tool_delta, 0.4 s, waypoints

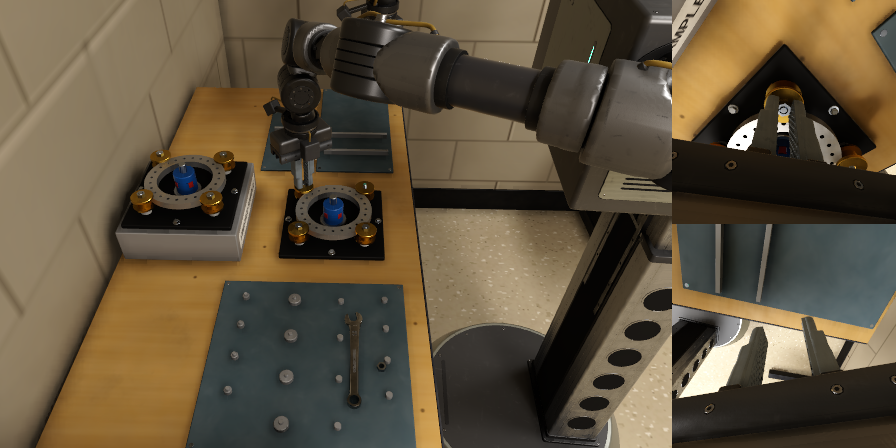R 98 568 1131, 0 100 -1, -41 0 91, 36. L -66 671 853, 0 100 0, 86 0 52, 12. Base. Camera 727, 0 68 73, 100 0 0

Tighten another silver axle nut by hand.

R501500500 L499500500501500602488
